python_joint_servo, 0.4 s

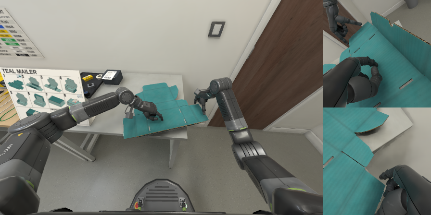R joints 42 21 -17 86 30 -94 2, 555 -236 868, -20 -5 -98, 95 24 -21, 71, tips 15 -12 123, 15 106 124, 6 43 74, -10 40 66, -21 39 60. L joints 68 38 -77 95 90 -55 -32, 464 64 859, 0 -2 -100, -17 99 -2, 0, tips 33 -78 95, 29 -110 121, 6 -40 64, -10 -38 59, -22 -37 55. Torso joints 294. Base. Camera 92 1 1383, 67 1 -75, 1 -100 0
right.servo_j([0.736, 0.366, -0.301, 1.507, 0.524, -1.642, 0.042])
right.gripper.move(0.071)
right.move_thumb(0.015, -0.012, 0.123)
right.move_index(0.015, 0.106, 0.124)
right.move_middle(0.006, 0.043, 0.074)
right.move_ring(-0.010, 0.040, 0.066)
right.move_little(-0.021, 0.039, 0.060)
left.servo_j([1.182, 0.664, -1.348, 1.651, 1.568, -0.957, -0.556])
left.gripper.move(0.000)
left.move_thumb(0.033, -0.078, 0.095)
left.move_index(0.029, -0.110, 0.121)
left.move_middle(0.006, -0.040, 0.064)
left.move_ring(-0.010, -0.038, 0.059)
left.move_little(-0.022, -0.037, 0.055)
torso.move(0.294)
base.move(0.000, 0.000, 0.000)

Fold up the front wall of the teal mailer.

right.servo_j([0.679, 0.389, -0.280, 1.607, 0.517, -1.679, 0.093])
right.move_middle(0.006, 0.043, 0.075)
right.move_ring(-0.010, 0.040, 0.065)
left.servo_j([1.187, 0.660, -1.358, 1.652, 1.551, -0.967, -0.541])
left.move_index(0.028, -0.104, 0.124)
left.move_ring(-0.010, -0.038, 0.058)
